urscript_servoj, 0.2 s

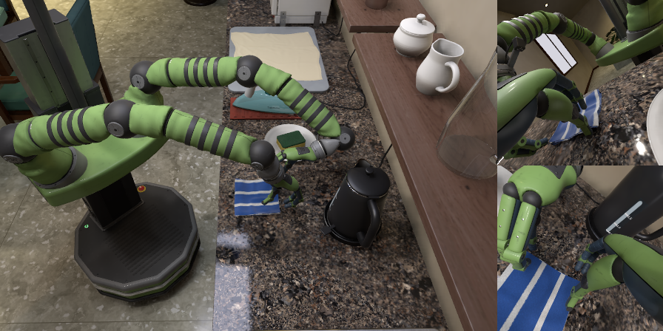R joints -43 76 -25 41 17 52 -19, 704 237 52, -15 -15 -98, 67 71 -21, 56, tips 15 6 146, 23 76 144, 7 77 144. L joints 23 61 8 49 -157 -112 45, 633 324 41, -22 -48 -85, 48 71 -52, 34, tips 15 -16 147, 23 -65 144, 6 -65 144. Torso joints 481. Camera 1096 -303 991, -45 47 -76, 72 70 1
servoj([-0.7514, 1.3277, -0.4419, 0.7220, 0.2957, 0.9101, -0.3363]) # right
rq_move(135) # right
set_thumb([0.015, 0.006, 0.146]) # right
set_index([0.023, 0.076, 0.144]) # right
set_middle([0.007, 0.077, 0.144]) # right
servoj([0.4098, 1.0671, 0.1311, 0.8541, -2.7338, -1.9627, 0.7878]) # left
rq_move(181) # left
set_thumb([0.015, -0.016, 0.147]) # left
set_index([0.023, -0.065, 0.144]) # left
set_middle([0.006, -0.065, 0.144]) # left
set_torso([0.481])

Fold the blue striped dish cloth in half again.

servoj([-0.7653, 1.2607, -0.4317, 0.8208, 0.3065, 0.8491, -0.3535]) # right
servoj([0.3816, 1.0295, 0.0742, 0.9103, -2.7317, -1.9110, 0.7361]) # left
rq_move(182) # left
